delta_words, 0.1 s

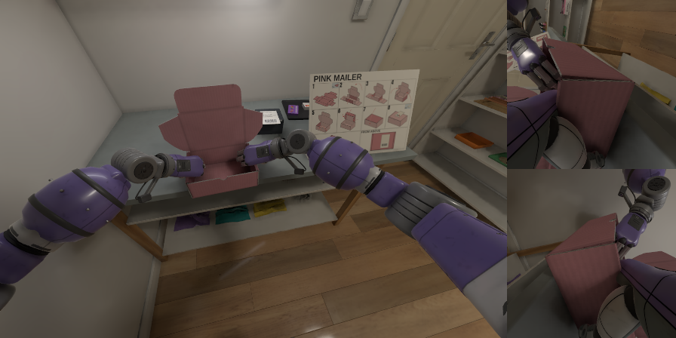R -15 429 459, -28 75 60, -95 -11 -30, 19, tips 15 30 124, 21 64 126, 4 64 125, -12 64 121. L -210 432 414, -22 72 66, -97 -12 -19, 3, tips 16 -31 124, 22 -50 124, 4 -49 124, -12 -47 120. Base. Head -11 46. Camera 1232, 0 71 70, 100 0 0

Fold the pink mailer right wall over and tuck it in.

R right 2 down 19 away 4 tipaway 3 cw 1 tipright 3 close 9t500503500i500494499m500497500r500497500 L right 1 down 12 near 2 cw 1 close 3t503466484i498516491m501505496r501501500 B500500500
